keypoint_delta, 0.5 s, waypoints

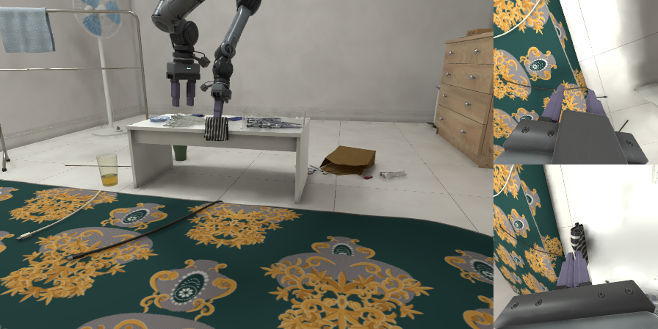R -125 215 1417, -12 89 -43, 24 45 86, 4. L -206 122 1102, -9 100 3, 72 4 69, 44. Base. Camera 584, 0 29 96, 100 1 0

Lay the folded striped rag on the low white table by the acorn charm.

R522527585491479471492490475 L500500502501500499501501499 B500500500
